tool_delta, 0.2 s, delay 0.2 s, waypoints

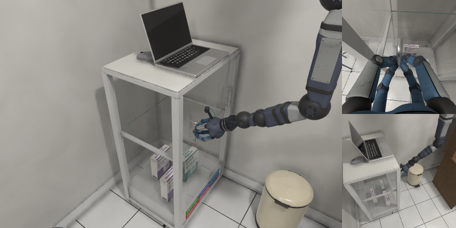R 110 743 923, -70 58 42, 72 58 39, 8, tips 0 -13 146, 13 1 147, 2 11 146, -10 -2 146. Base. Camera 1494, -1 57 82, 100 2 0

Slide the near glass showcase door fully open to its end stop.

R573581491497504503492t501515491i477496485m494479487r520506487
